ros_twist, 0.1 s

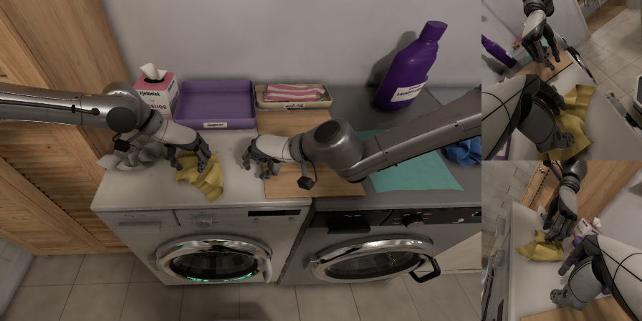R 518 -40 64, 13 21 -97, 52 82 25, 16, tips 15 28 134, 17 73 136, 7 47 80, -11 43 71. L 543 142 52, 0 -1 -100, -8 100 -1, 41, tips 14 -22 134, 25 -79 135, 6 -79 135, -11 -80 131. Base. Head 0 49. Camera 134 0 548, 66 0 -75, 0 -100 0

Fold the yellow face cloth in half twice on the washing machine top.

right_twist: {linear: {x: 0.000, y: 0.000, z: 0.000}, angular: {x: 0.00, y: 0.00, z: 0.00}}
right_gripper: {position: 0.016}
right_thumb: {thumb_x: 0.000, thumb_y: 0.000, thumb_z: 0.000}
right_index: {index_x: 0.000, index_y: 0.000, index_z: 0.000}
right_middle: {middle_x: 0.000, middle_y: 0.000, middle_z: 0.000}
right_ring: {ring_x: 0.000, ring_y: 0.000, ring_z: 0.000}
left_twist: {linear: {x: -0.002, y: 0.004, z: -0.079}, angular: {x: -0.09, y: 0.00, z: 0.00}}
left_gripper: {position: 0.041}
left_thumb: {thumb_x: 0.000, thumb_y: 0.000, thumb_z: 0.000}
left_index: {index_x: 0.000, index_y: 0.000, index_z: 0.000}
left_middle: {middle_x: 0.000, middle_y: 0.000, middle_z: 0.000}
left_ring: {ring_x: 0.000, ring_y: 0.000, ring_z: 0.000}
cmd_vel: {linear: {x: 0.000, y: 0.000}, angular: {z: 0.00}}
head: {pan: 0.00, tilt: 0.00}
